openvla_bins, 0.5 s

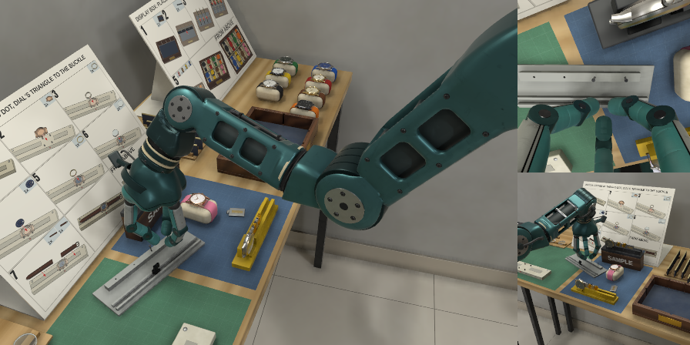R -163 106 830, 0 78 62, 93 -23 29, 12, tips 0 -15 152, 12 7 153, -12 7 153. Base. Camera 665, 0 -78 -63

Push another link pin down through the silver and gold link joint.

121 135 127 128 129 129 22 128 128 128 128 128 128 128 128 128 128 128 128
